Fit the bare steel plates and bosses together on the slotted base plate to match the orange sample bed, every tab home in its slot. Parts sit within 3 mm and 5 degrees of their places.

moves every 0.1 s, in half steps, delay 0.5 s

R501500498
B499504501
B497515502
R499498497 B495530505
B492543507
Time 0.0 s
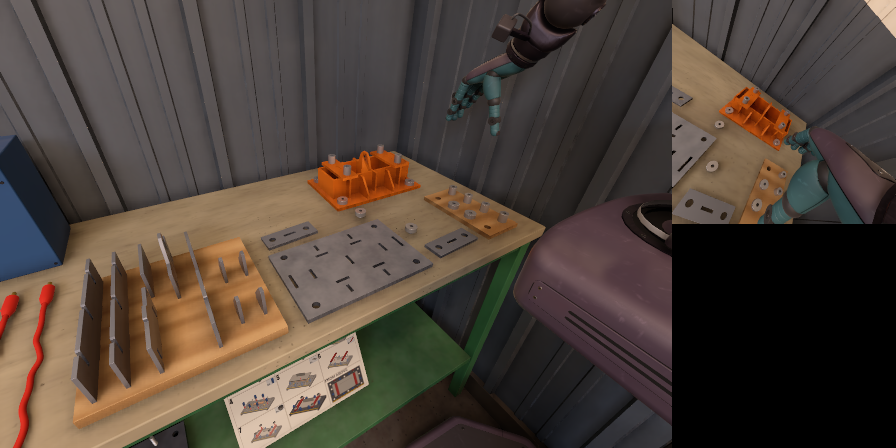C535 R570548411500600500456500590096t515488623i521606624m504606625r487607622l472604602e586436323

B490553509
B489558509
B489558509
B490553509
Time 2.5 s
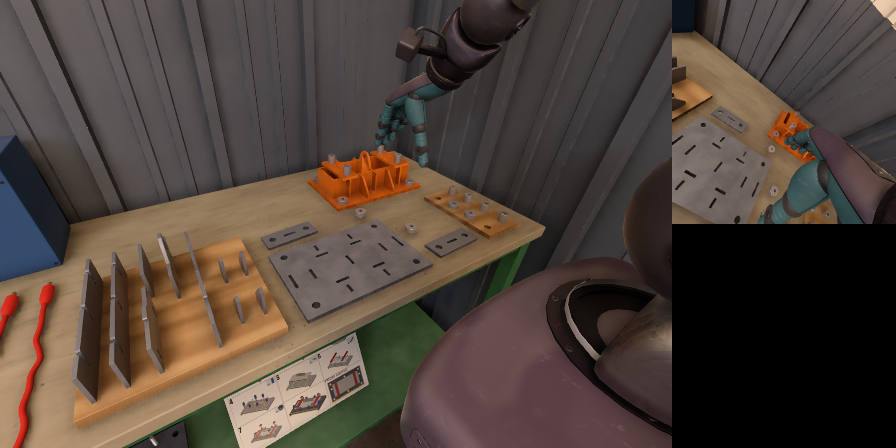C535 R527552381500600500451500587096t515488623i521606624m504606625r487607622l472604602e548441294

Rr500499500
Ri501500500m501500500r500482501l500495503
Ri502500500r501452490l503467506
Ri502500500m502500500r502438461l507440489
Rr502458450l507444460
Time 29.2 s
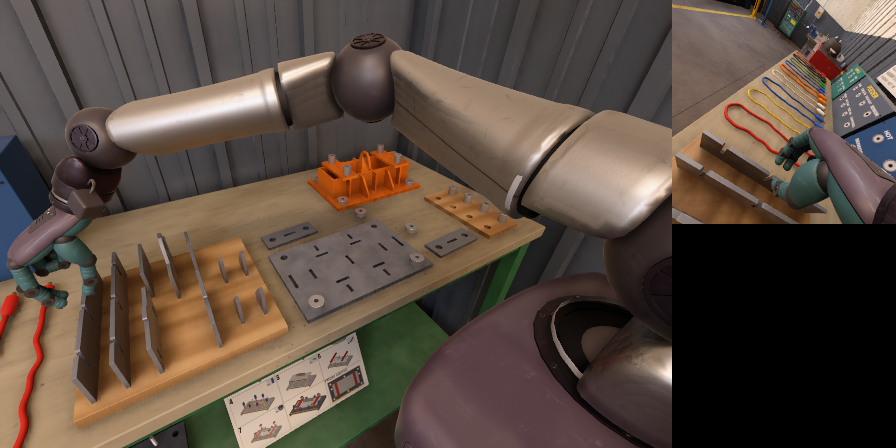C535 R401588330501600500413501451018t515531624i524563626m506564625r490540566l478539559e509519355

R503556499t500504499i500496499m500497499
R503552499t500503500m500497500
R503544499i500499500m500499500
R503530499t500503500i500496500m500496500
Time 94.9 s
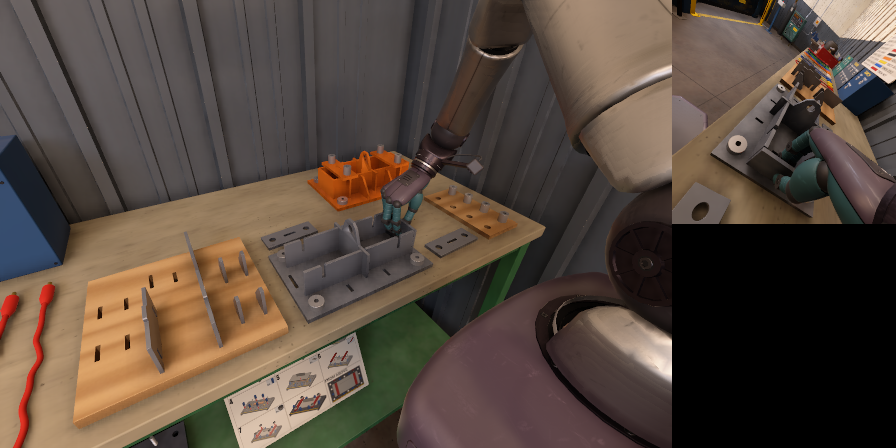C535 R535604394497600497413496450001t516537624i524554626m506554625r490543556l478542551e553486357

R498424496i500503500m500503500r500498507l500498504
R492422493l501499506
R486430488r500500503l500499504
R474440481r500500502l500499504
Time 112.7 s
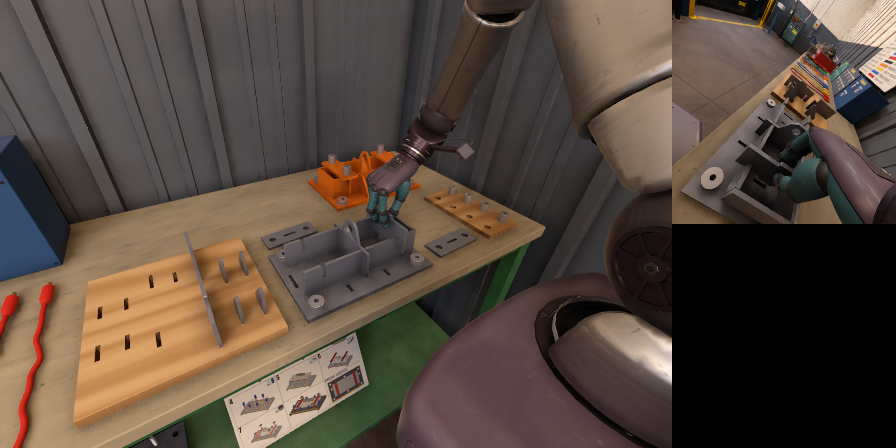C535 R526594388496600498414495450001t515538624i524554626m506554625r490543556l478542551e548476349

R499510497
R499510497
R501510498
R501510498
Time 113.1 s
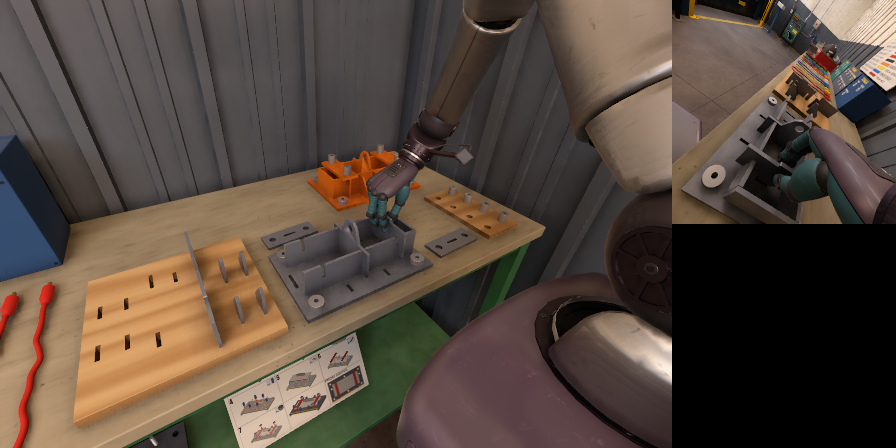C535 R526596388496600497414495450001t515538624i524554626m506554625r490543556l478542551e548478351

R501506498
R501502498
hold
hold
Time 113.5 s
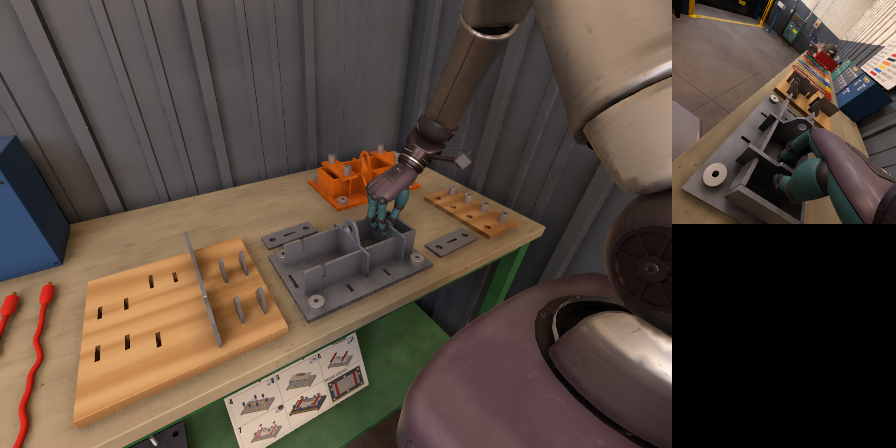C535 R526599388496600498414495450001t515538624i524554626m506554625r490543556l478542551e548479352

R499498497
hold
hold
hold
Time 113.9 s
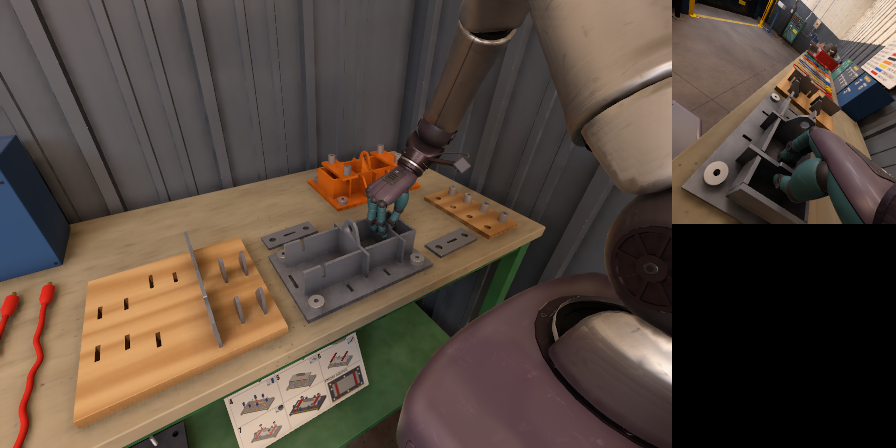C535 R526600388496600498414495450001t515538624i524554626m506554625r490543556l478542551e548481353

R501500498t500511496i499495498m500496498
Rt500504499i500498499m500499499
R501498498t500499500i500501500m500501500
R501494498t500497500i500503500m500503500
R501480498t500495500i500505500m500505500
R499464497t500499500i500503500m500502500r500499502l500499502
R499442497t500495500i500506500m500505500r500498504
R497430494m500504500r500499503l501498505
R489430491t500497500r500499506l501499504e500458463
R478438485r500499505l500500503
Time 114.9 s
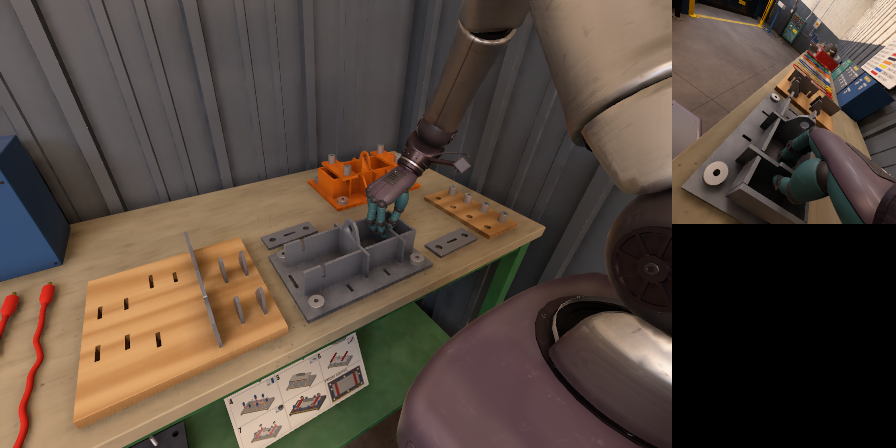C535 R526600388496600498414495450006t515535625i524557626m507557625r490543556l478542551e548481353

R467450477r500499505l500500503
R455460470r500500502l500500502
R442468460501500498500r500500502
R430476453l500500501
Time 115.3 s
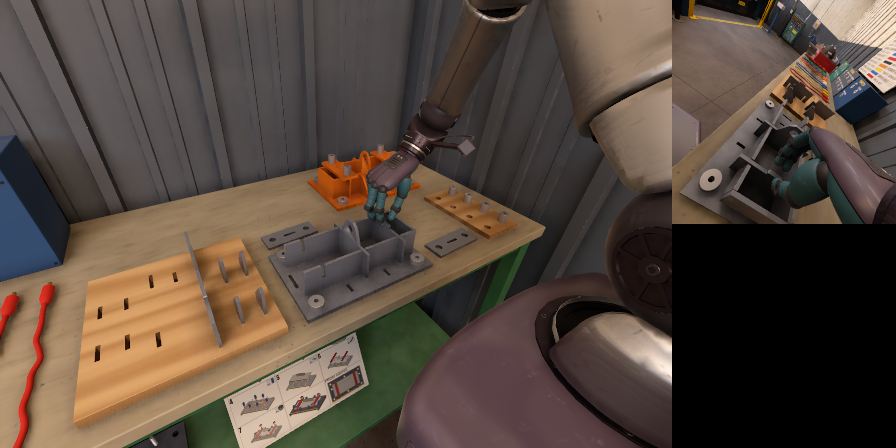C535 R525590387496600498414495450017t514530625i524563625m507562625r490542559l479540555e547475348

R418484446
R409494441
R403502437501500498500e469484470
R398506432e468488472
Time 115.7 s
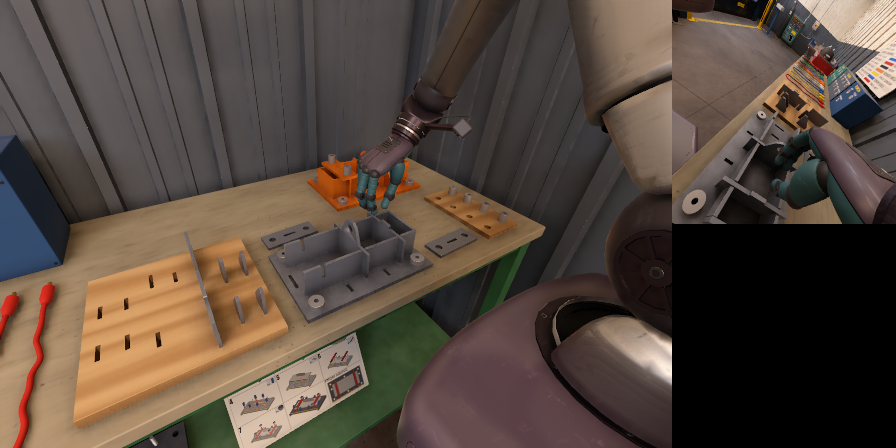C535 R519582383496600498414495450018t514530625i524563625m507563625r490541565l478540558e546469342

R395508430501502498500e466490476
R395508430
R395508430
R395510430501500498500
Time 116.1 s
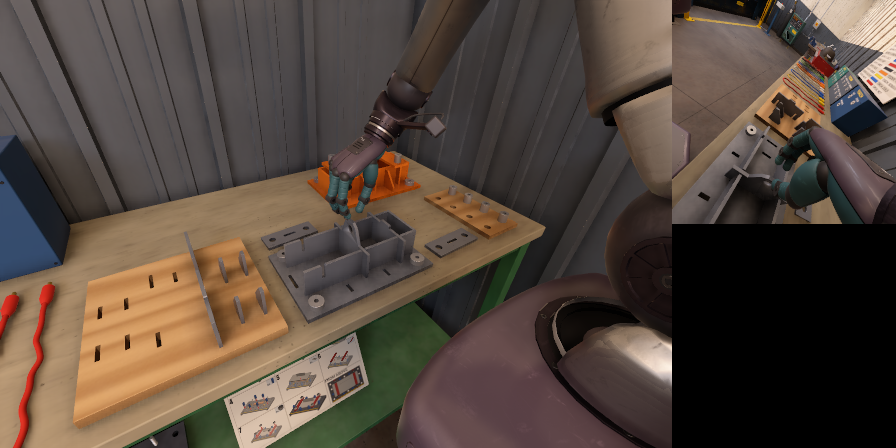C535 R504579374497600498414496450018t514530625i524563625m507563625r490540566l478539559e540464335

R393508429
R395508430
R395508430502500501500
R397508431e454512483
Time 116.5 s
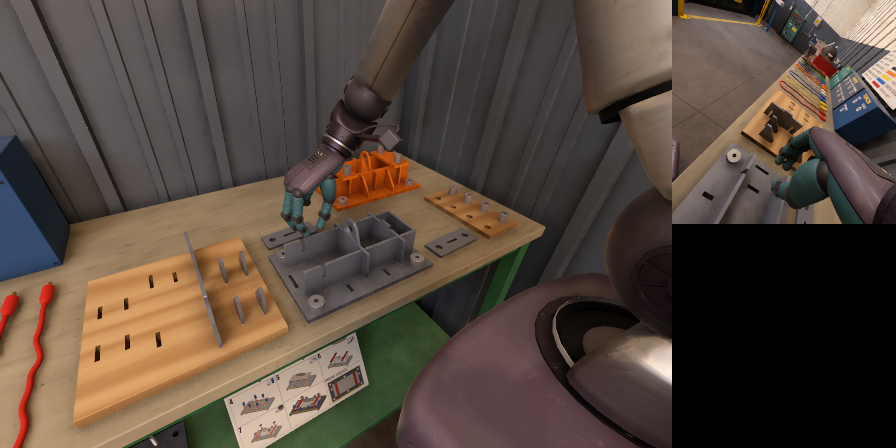C535 R485581362498600499413498450018t514530625i524563625m507563625r490540566l478540559e534462331

R404508435503500499500e456514484
R416508442
R435504456
R456504468
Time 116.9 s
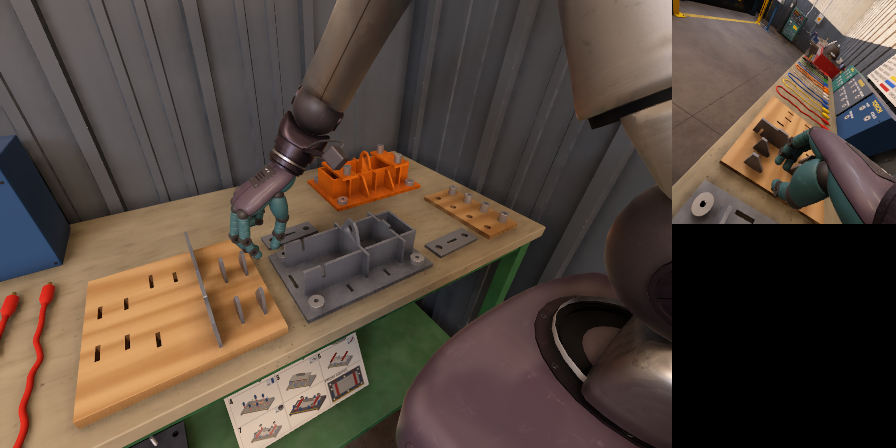C535 R466583350499600499413499450018t514530625i524563625m507563625r490540566l478540559e525462327

R478500483
hold
hold
hold
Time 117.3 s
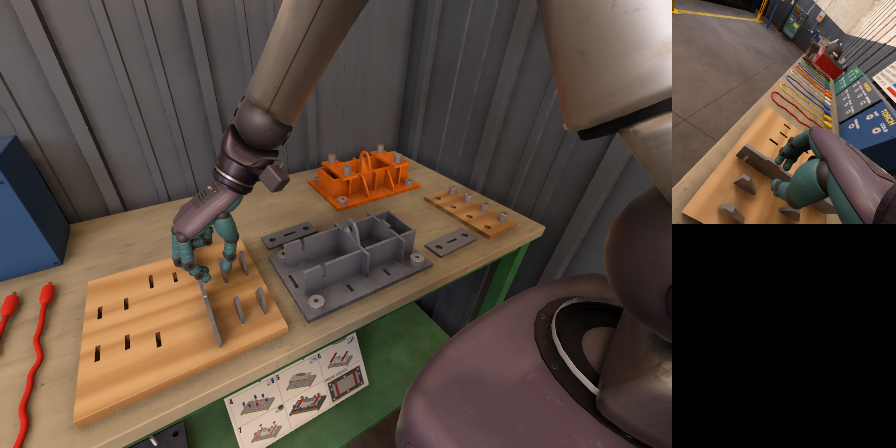C535 R449585339500600500413500450018t514530625i524563625m507563625r490540566l478540559e517465323

hold
hold
hold
R504498500
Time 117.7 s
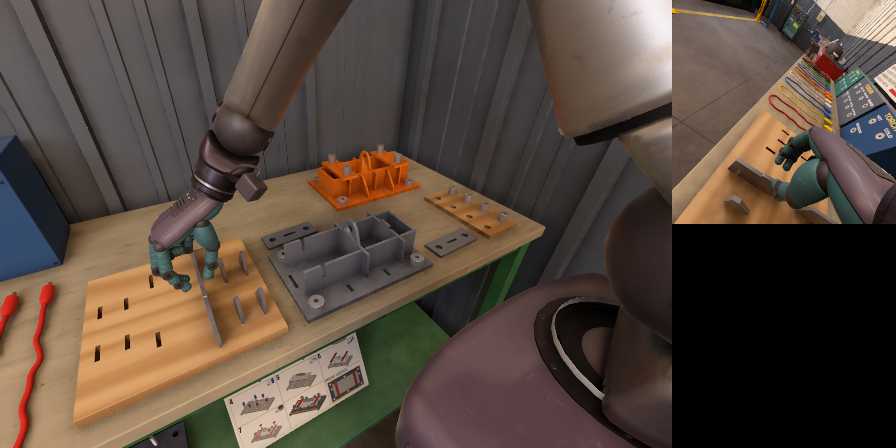C535 R444585336500600500413500450018t514530625i524563625m507563625r490540566l478540559e514466322

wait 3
R504516500
R504534500t501502500i500498500
R504552500t501506498i499497499m499498499
R503558499t500503500i500497500m500497500
R503552499t500505499i500498500m500498500
R503540499500500500500t500502501i500497501m500497501
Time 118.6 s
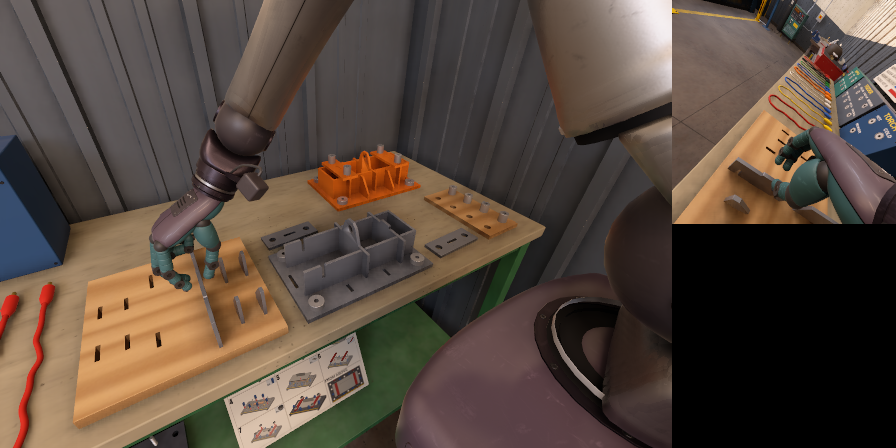C535 R445585336500600500413500450018t514530625i524563625m507563625r490540566l478540559e514466322

R503522499t500503500i500495500m500496500
Rt500503500i500494499m500495500
Rt500504500i500494500m500495500
Rt500499500i500498500m500495500
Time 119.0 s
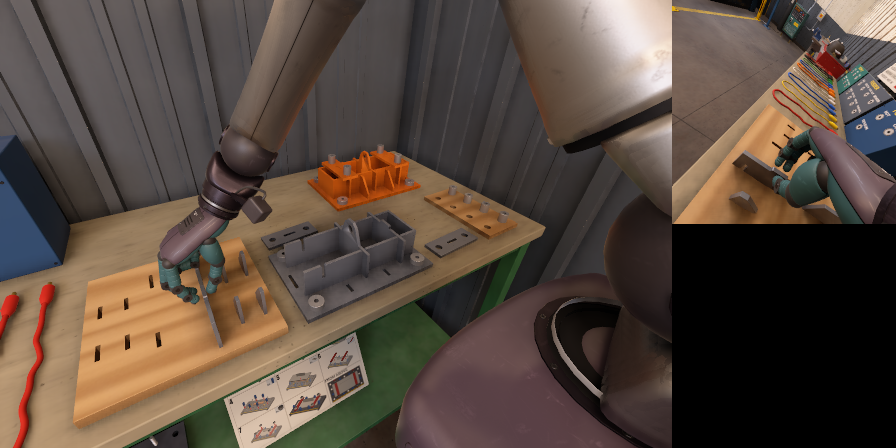C535 R445594336500600500413500450011t515534624i524561625m506561625r490540566l478540559e512470326

Rt500501500m500499500
Rt501507498i499497499m500498499
Rt501514496i499495498m499497498r500500497l501500498
R503496499t501516495i498492497m499494497
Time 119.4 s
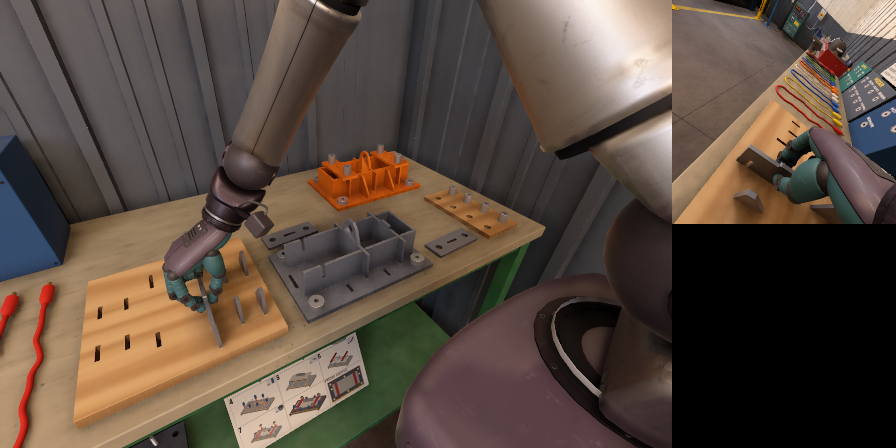C535 R445598336500600500413500450004t515537624i524556625m506556625r490540566l478540559e510474329

R503486499r500500497l501500497
R503470499t501515495i498491497m500493497r500500497
R503448499l500500498e517470478
R506434501r500500497l500500498e523464472
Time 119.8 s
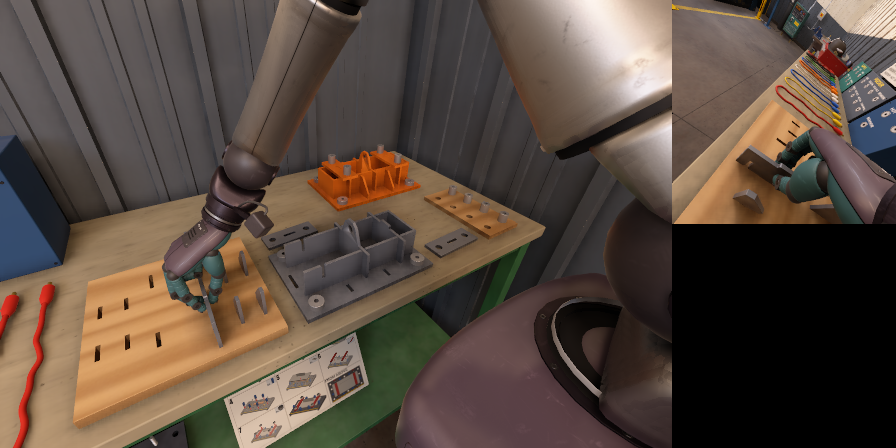C535 R445598336500600500413500450003t515537625i524555626m507555626r490540566l478539559e510474329

R511424504e529460470
R519426511i498492497m499492496r500500497l500501498e530460469
R527430518
R536438525r499501498l500501498
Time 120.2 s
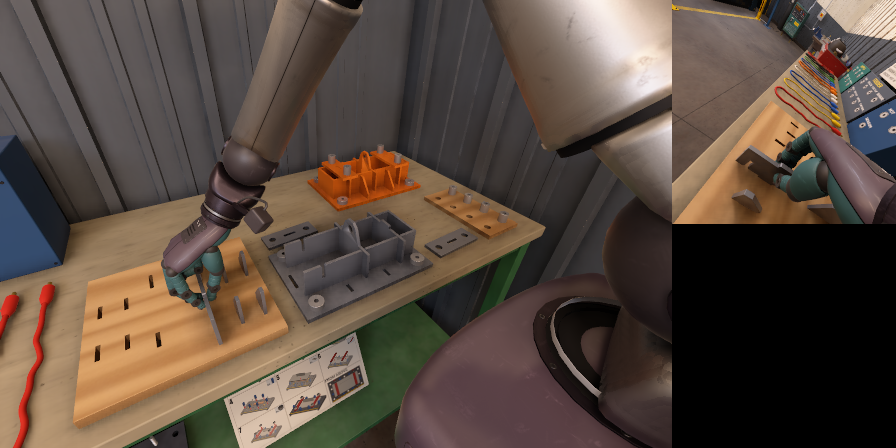C535 R445596336500600500413500450001t515538625i524554626m506555626r490540562l479540556e510472328

R547450530499500502500
R555464536
R564478541t502515495r500501499l500501499
R568488546499500502500
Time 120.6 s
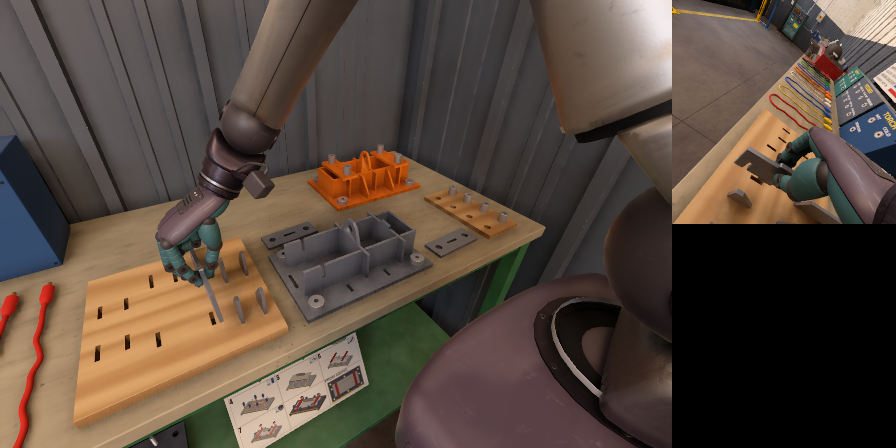C535 R447583337500600500413500450001t515538625i524554626m507555626r491540559l479540553e515465323

R575500550
R582508554499500502500r500502499
R589516558e531510539
R595520564499500502500e532514544
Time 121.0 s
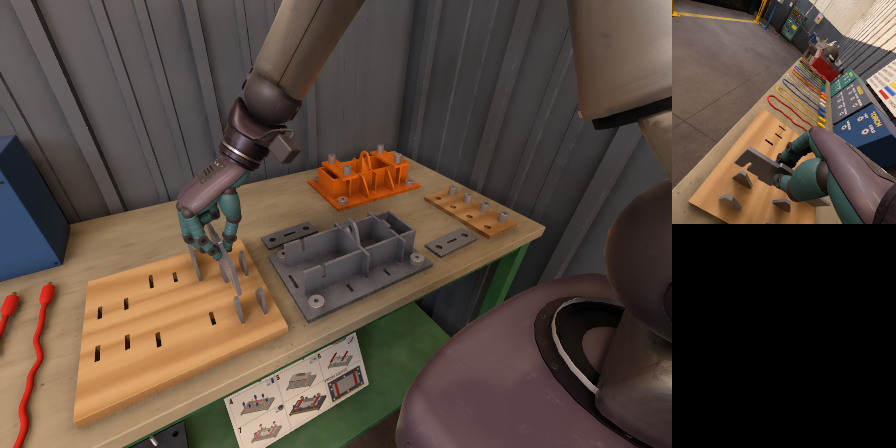C535 R455576343499600500413499450001t515538625i524554626m506555626r490541557l478541552e522460320

R591522562
R582522554499500502500
R560520539
R542516527
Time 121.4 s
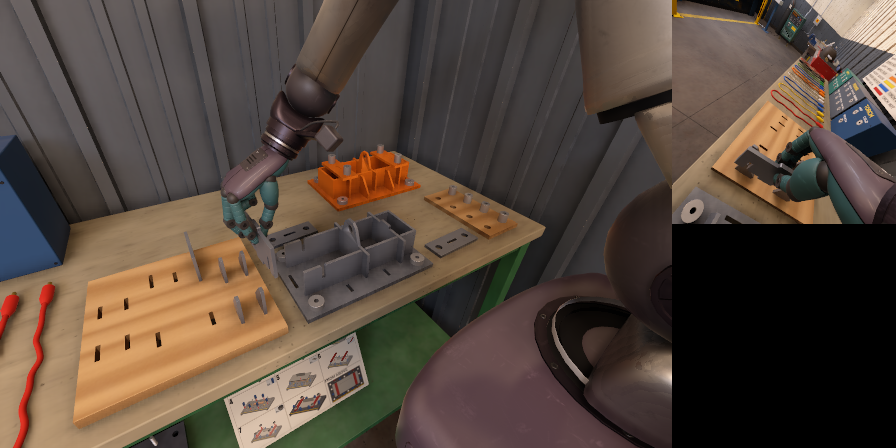C535 R468576352498600499413498451001t515538625i524554626m506555626r490543556l478542551e527460322

R523508513
hold
R504498500500500500500
hold
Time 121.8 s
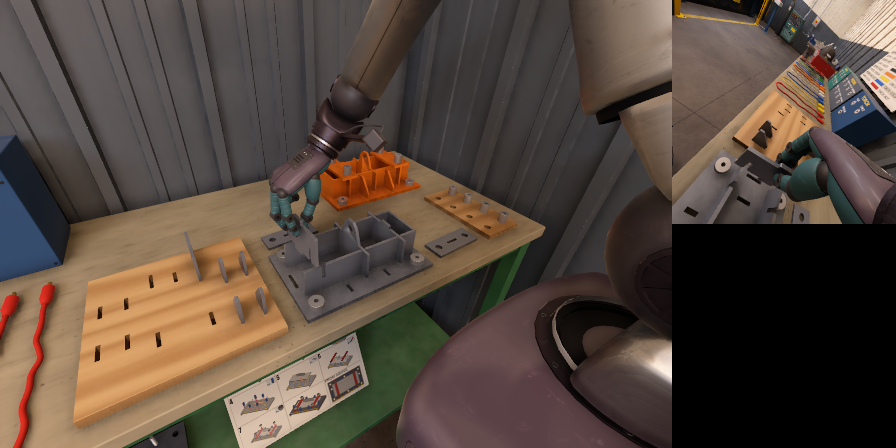C535 R483581363497600499413497451001t515538625i524554626m506555626r490543556l478542551e532462330

hold
hold
R502498497500504500500
R502500497502510501500
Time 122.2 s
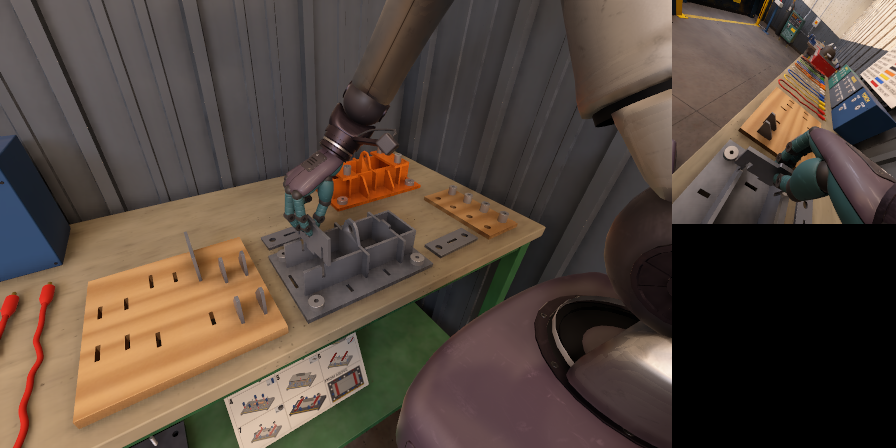C535 R487583366497600498413497450001t515538625i524554626m506555626r490543556l478542551e533464333

R502502497
R501504498
R501508498
R501510498
R503510499
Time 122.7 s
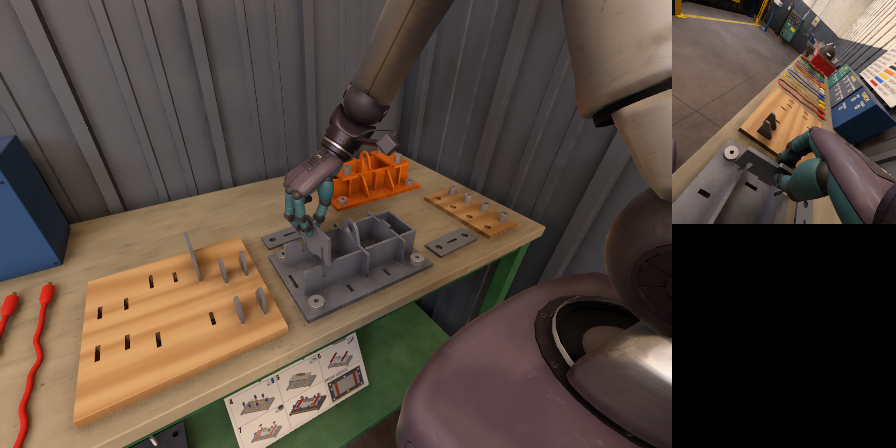C535 R487583366497600498413497452001t515538625i524554626m506555626r490543556l478542551e533464333

R503508499
R503510499
R501510498
R501510498
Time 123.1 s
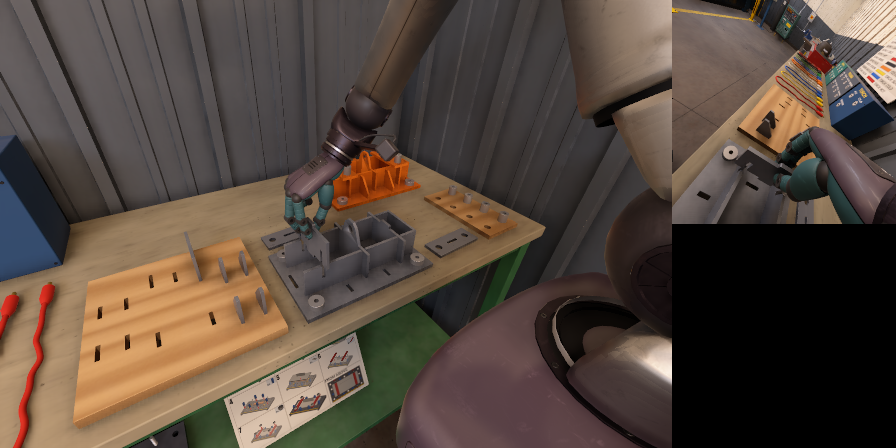C535 R487584365497600499411497454001t515538625i524554626m506555626r490543556l478542551e533464333

R503510499
R503510499
R503510499
R501510498
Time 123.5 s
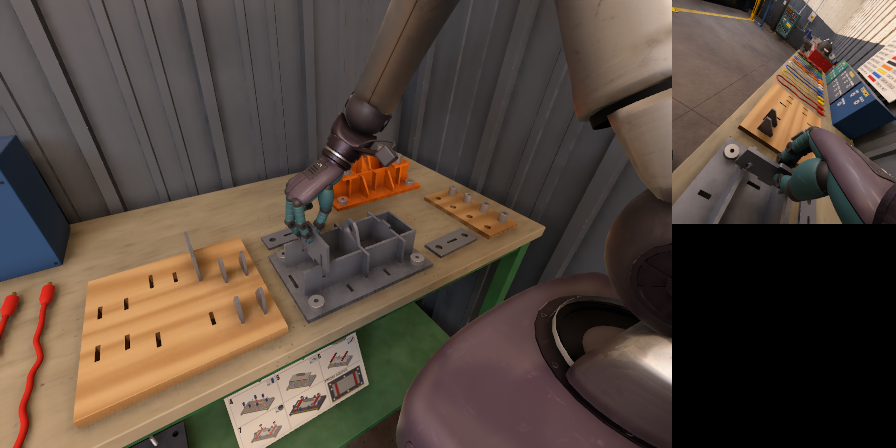C535 R487587365497600499411497454001t515538625i524554626m506555626r490543556l478542551e533465334

R502510497
R502510497
R503510499
R503510499
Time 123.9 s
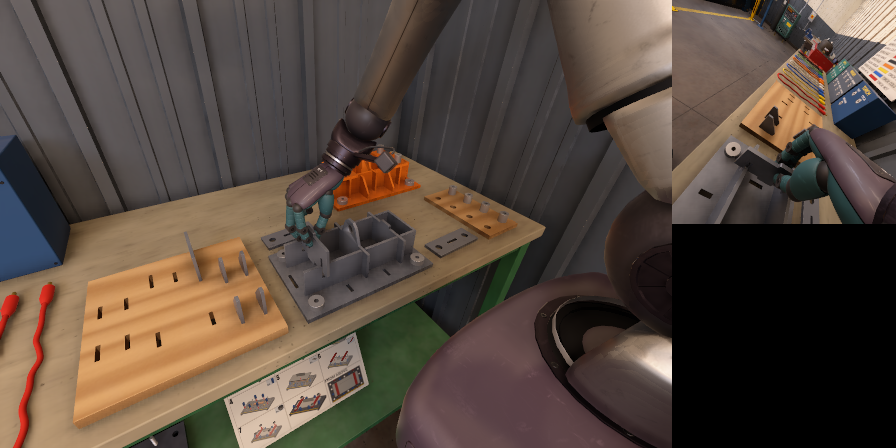C535 R487589366497600499411497454001t515538625i524554626m506555626r490543556l478542551e532466336

R503510499
R501510498
R501510498
R501510498
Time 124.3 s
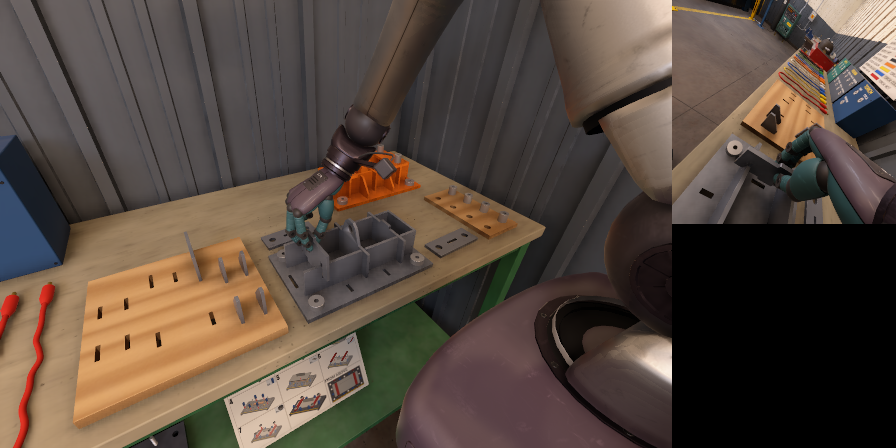C535 R487592365497600499411497454001t515538625i524554626m506555626r490543556l478542551e532468337

R503510499
R503510499
R501510498
R501510498t503515495
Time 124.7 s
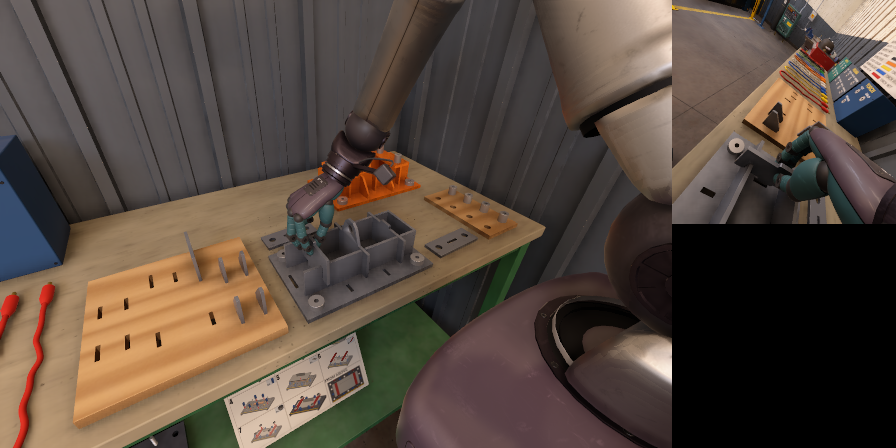C535 R487594365497600499411497454001t515538625i524554626m506555626r490543556l478542551e531469339

R501510498
R503510499
R503510499e505512512
R503508499
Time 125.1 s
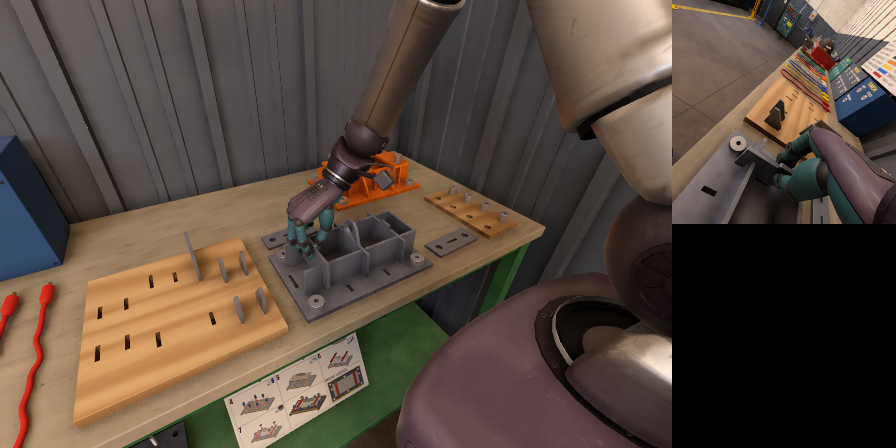C535 R487596365497600499411497454001t515538625i524554626m506555626r490543556l478542551e531471340

R503506499
hold
hold
R501498498
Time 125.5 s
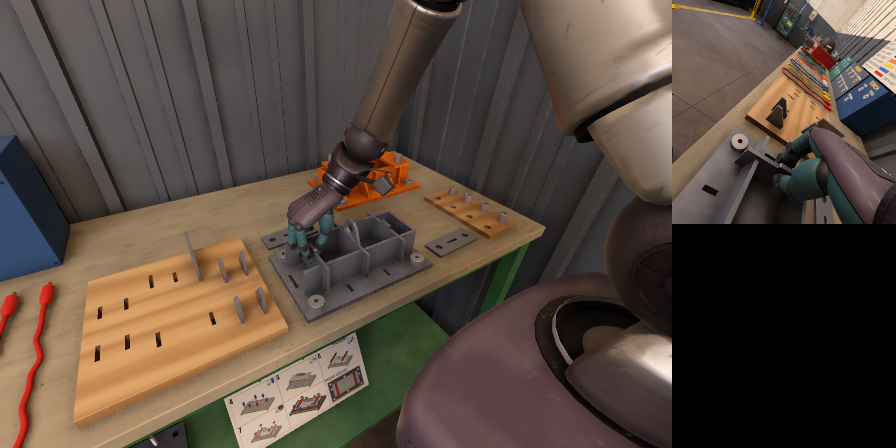C535 R487599365497600499411497454001t515538625i524554626m506554626r490543556l478542551e531472341

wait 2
R501500498t501508498i499496499m500496498
Rt500501500i500501500m500500501
Rt500498500i500502500m500502500
R503494499t500496500i500504500m500504500
R503480499t500493499i500509499m500508499r500499502l500499501
R501464498i500507499r500496504l501498505
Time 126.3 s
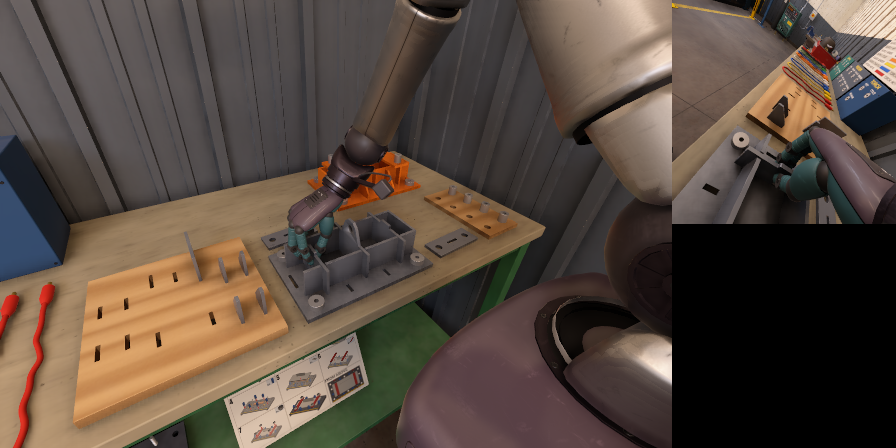C535 R487600366497600499411497454001t515537625i524554626m507554626r490543556l478542551e531473343

R499450497t500498500i500504500m500504500r500499505l500499503
R496444500t500499500i500502500r500499503l501498503
R481448501r500501504l501498503
R462458501
R439470502498498499500r500501503l500500502
